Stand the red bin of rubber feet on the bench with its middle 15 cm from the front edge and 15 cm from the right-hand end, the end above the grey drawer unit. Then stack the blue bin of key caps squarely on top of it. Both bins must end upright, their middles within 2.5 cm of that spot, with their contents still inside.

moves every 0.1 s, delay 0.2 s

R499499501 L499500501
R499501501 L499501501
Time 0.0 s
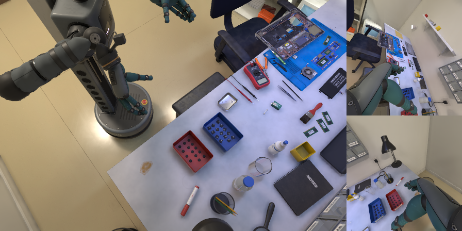C567 R480660335571570503485520403096t515488623i521606624m504606625r487607622l472604602e392633327 L508652410543527414419469450096t515512623i521394624m504394625r487393622l472396602e489660492

R499507501e501507500 L499506501e500507500
R499513501e501514500 L499513502e500515500
R499519501e501519500 L499519502e500520500
R499523502e501522499 L499524501e500523501
R498526502e501524498 L499527501e500525501
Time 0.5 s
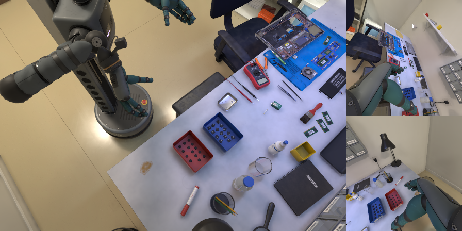C567 R480665335571570503485520403096t515488623i521606624m504606625r487607622l472604602e392636327 L508657410543527414419469450096t515512623i521394624m504394625r487393622l472396602e489663492

R498523501e501522499 L499523501e500523501
R499520501e501520500 L499520501e500521500
R499519501e501520500 L499519501e500521500
R499520501e501520500 L499520501e500521500
R499519501e501520500 L498520501e500521500
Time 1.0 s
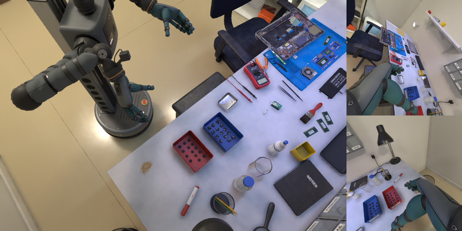C567 R480678335571570504485520403096t515488623i521606624m504606625r487607622l472604602e392648327 L508670410543527414419470450096t515512623i521394624m504394625r487393622l472396602e489676493

R499519501e501521500 L498520502e500521500
R499520501e501521500 L499520502e500522500
R499521501e501521500 L500521501e500522500
R499520501e501521500 L499519501e500521500
R499515501e501519501 L499515501e500518499
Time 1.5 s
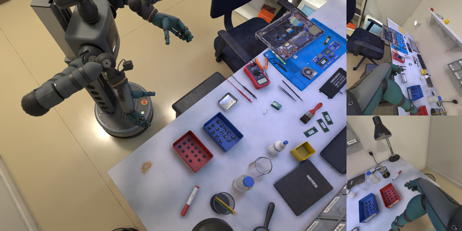C567 R480689335571570503485520403096t515488623i521606624m504606625r487607622l472604602e392660327 L508681410543527414419470450096t515512623i521394624m504394625r487393622l472396602e489688493

R499508501e501511501 L499509501e500511499
hold
hold
hold
hold
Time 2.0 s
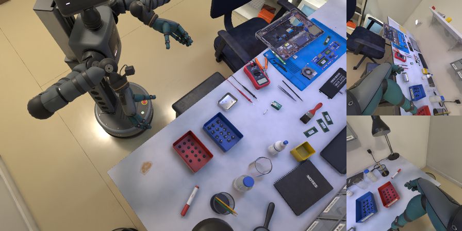C567 R480695335571570503485520403096t515488623i521606624m504606625r487607622l472604602e392668327 L508687410543527414419470450096t515512623i521394624m504394625r487393622l472396602e489695492

hold
R505508495499499500500t500504501i500496501m500496500r500496500l500497502
R513517487t500510501i500490501m500490500r500490500l500493504
R521525480498499499500t500511501i500488501m500488500r500488500l500491504
R526530475497498499500t500513500i500488500m500488500r500488500l501491504
R527533473497498499500t500512500i500489500m500488500r500488500l501492503
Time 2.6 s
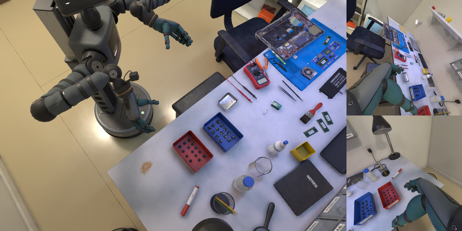C567 R484700331571570504486519403089t515495624i521598626m504600625r488600622l472600605e394670325 L508687410543527414419469450096t515512623i521394624m504394625r487393622l472396602e489695492

R527534472496499499500t500512500i500489500m500488500r500488500l500491502
R527535472493502498500t500513500i500489500m500488500r500488500l500488502
R526534474490504497500t500512500i500489500m500488500r500488500l500486501
R520528481488507495500t500510500i500489500m500489500r500489500l500488500
R512520487486510494500t500502500i500498500m500499500r500494500l500494500
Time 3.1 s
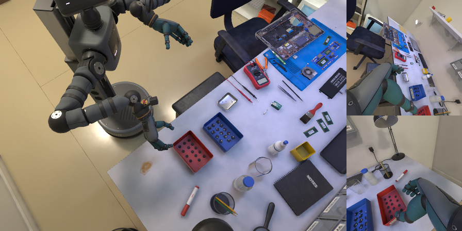C567 R500719315573569498487511401052t515513624i521580626m504581625r488581622l472584609e405679319 L508687410543527414419469450096t515512623i521394624m504394625r487393622l472396602e489695492

R505514492486512494500t501516497i500491498m500496499r500496500l500497500
R502511495488514495500t500501500i500498500m500497500l500499500
R502508498490516496500t500506499i500495499m500496499
R503506501493516498500t501517495i500489498m500493499
R502502502497512499500t500498500i500501500m500499500
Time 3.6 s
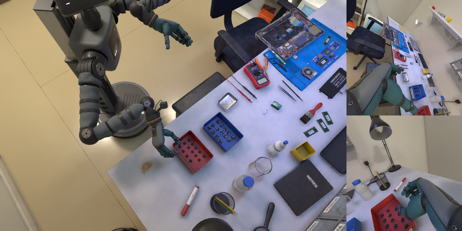C567 R506729308575558468467490406030t515526624i521570625m504572625r488572622l472574609e419710317 L508687410543527414419470450096t515512623i521394624m504394625r487393622l472396602e489695492

R500500501499507500500i500504501m500501501
R499500501500504501500t499487503
R500500501500504501500
R500499501500504500500
R506496506500502499500e512517511
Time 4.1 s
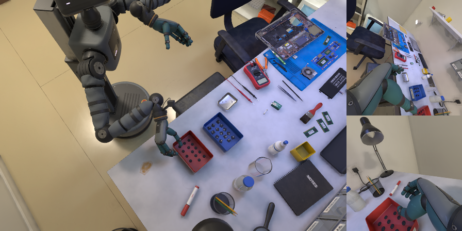C567 R507730308568557453452486414032t515523624i521571625m504571625r488572622l472574609e430723323 L508687410543527414419470450096t515512623i521394624m504394625r487393622l472396602e489695492

R513491510500499497500e520542530
R505495504500502498500e520560550
R490506494502510503500e519551555
R489508495504516505500e524525541
R496503500504515504500e528505526
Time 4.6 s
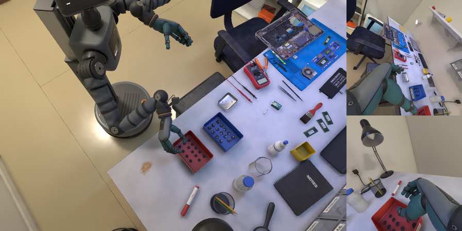C567 R509728310566556450447488416034t515522624i521571625m504571625r488572622l472574609e438740336 L508687410543527414419469450096t515512623i521394624m504394625r487393622l472396602e489695492

R500499502503511502500e524500520
R500499502502507501500e517501517
R500499502501504501500
Re506501508
hold
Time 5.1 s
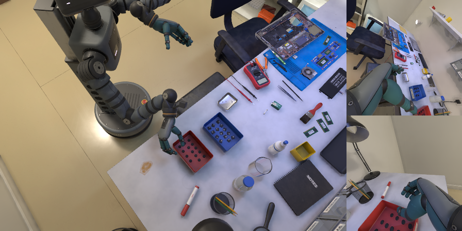C567 R507730309551564442431489428034t515522624i521571625m504571625r488572622l472574609e449746351 L508687410543527414419469450096t515512623i521394624m504394625r487393622l472396602e489695492

hold
hold
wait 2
R498499502
hold
hold
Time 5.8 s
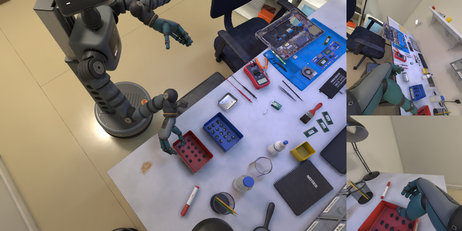C567 R507730309550564442431489429034t515522624i521571625m504571625r488572622l472574609e450747353 L508687410543527414419469450096t515512623i521394624m504394625r487393622l472396602e489695492

hold
R502505497t500505500i500495500m500495500r500495500l500495500e501503506
R505511493e502506512
R507517490t500505500i500495500m500495500r500495500l500495500e502507517
R508520488t500504500i500495500m500495500r500495500l500495500e503507519
R508521489499501500500t500504500i500495500m500495500r500495500l500495500e502506516
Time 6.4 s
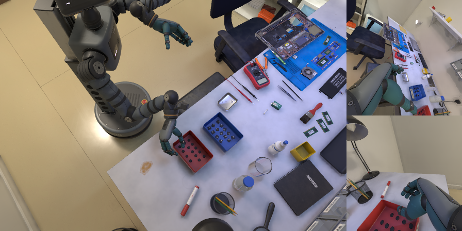C567 R508733307550564442431489429027t515525624i521568625m504568625r488568622l472570609e450748356 L508687410543527414419469450096t515512623i521394624m504394625r487393622l472396602e489695492

R506520492t500504500i500495500m500495500r500495500l500495500e500504509
R504516494t500504500i500495500m500495500r500495500l500494500
R503511496t500504500i500495500m500495500r500495500l500494500
Rt500504500i500495500m500494500r500494500l500494500
Rt500504500i500495500m500494500r500494500l500494500
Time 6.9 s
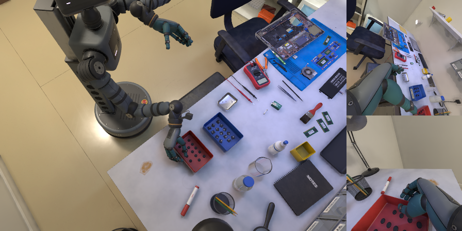C567 R513744301549564441430489429014t515531624i521561625m504561626r488561622l472563609e450751362 L508687410543527414419469450096t515512623i521394624m504394625r487393622l472396602e489695492

R499499501t500504500i500495500m500494500r500494500l500494500
Rt500504500i500494500m500495500r500495500
Rt500505500
Rt500501500i500497499m500499499r500498500l501498500
R499499501t501516494i499491496m500496497r500496500l501496500
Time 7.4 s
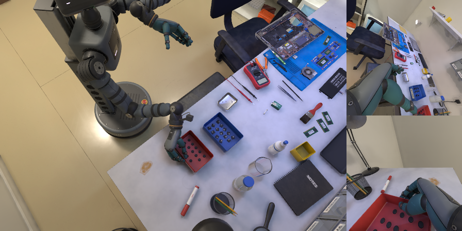C567 R513745301550564441430489429001t515537624i521554626m504552626r488552622l472554610e450751362 L508687410543527414419470450096t515512623i521394624m504394625r487393622l472396602e489695492

Rt503530485i498483492m501492495
Rt505539477i498478488m501489494
R499498501t505537478i497477488r501493496
R499494501i496477488m500488494r502492496
R499488501i497476488
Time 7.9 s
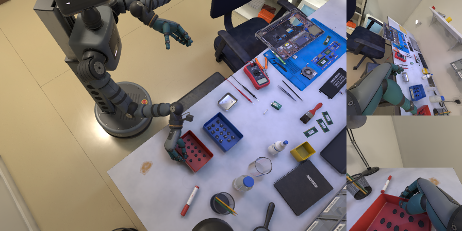C567 R513746301549564441430489429000t516540624i523552626m505551625r487549623l473549610e450751362 L508687410543527414419469450096t515512623i521394624m504394625r487393622l472396602e489695492

R499481501r502494497
R499477501
R499478501t504537479i497475487m503491495r501496498
R499483501
R499490501
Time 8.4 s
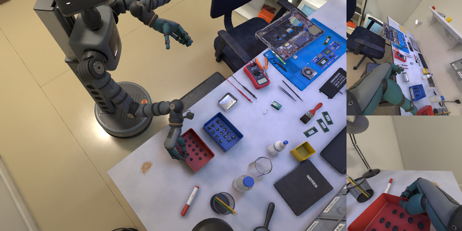C567 R513738301549564441430489429000t516540624i521553626m502549624r488546621l473549609e453749361 L508687410543527414419469450096t515512623i521394624m504394625r487393622l472396602e489695492

R499497501500500499500
hold
hold
R490499496500500500500
R479499489
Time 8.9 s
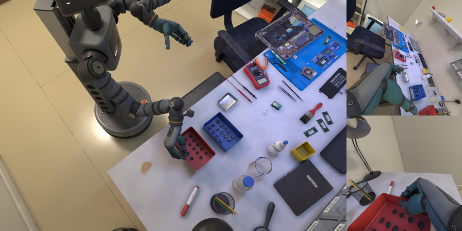C567 R513734301550563441430489429000t516540624i522553626m504550625r488547622l473549609e455747361 L508687410543527414419469450096t515512623i521394624m504394625r487393622l472396602e489695492

R469499483499500501500
R462499479498500501500e473509484
R458499477498500501500
R457499476
R457499476499500501500
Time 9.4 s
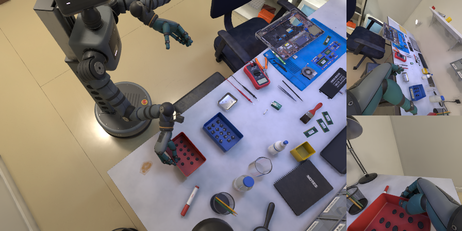C567 R501734293549563440430487429000t516540624i522553626m504550625r488547622l473549609e446751356 L508687410543527414419469450096t515512623i521394624m504394625r487393622l472396602e489695492

R457499475498500501500
R457499475498500501500e468504490
R459501477498500501500e468503493
R469511483
R480522490
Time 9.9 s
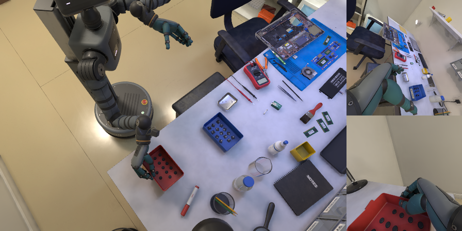C567 R477734279549562439431484429000t516540624i522552626m504550625r488547622l473549609e428755350 L508687410543527414419469450096t515512623i521394624m504394625r487393622l472396602e489695492

R490523496500501501500
R497517500
R499511501
R499507502t503537479r500496498
R499503501
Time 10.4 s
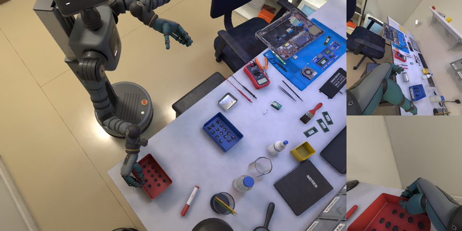C567 R468743273547562438431482430000t516540624i522553626m504550625r488547622l473549609e418758353 L508687410543527414419469450096t515512623i521394624m504394625r487393622l472396602e489695492

hold
hold
R500499501t501528486i498481491m501493497r501497498
R500498501t500510497i499493498m500498499r500499499
Rt500499500i501500500m500501500r500501500
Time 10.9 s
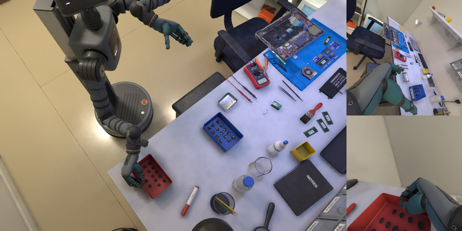C567 R468746273547562438431482430000t516540624i522553626m504550625r487547622l473549609e417759355 L508687410543527414419469450096t515512623i521394624m504394625r487393622l472396602e489695492

Rt500499500i501501500r500501500l500502500
Rt500499500i500502500m500502500r500502500l500503500
R499497501t500499499i500502499m500502499r500503500l500504500
R498490502t500495499i500509500m500507499r500507500l500506500
R497480504t499488499i500512499m500513500r500513500l500513500e502496492
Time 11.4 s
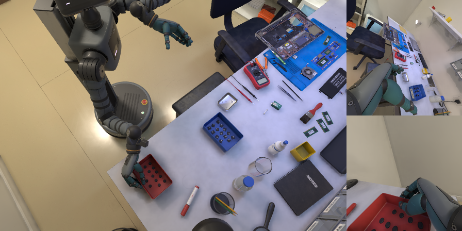C567 R468745273547562438431482430001t516537624i521555626m504552625r487549621l473551609e418758354 L508687410543527414419469450096t515512623i521394624m504394625r487393622l472396602e489695492

R497468507t499484501i500515500m500517501r500516500l500516500e506492486
R501461510500499500500t499489501m500513501r501511500l500512500e514489483
R516467514t500496501r500511500l500509500e524489485
R533478518500500499500m500503500r500507500l500507500e532489490
R542488520l500505500e535490496
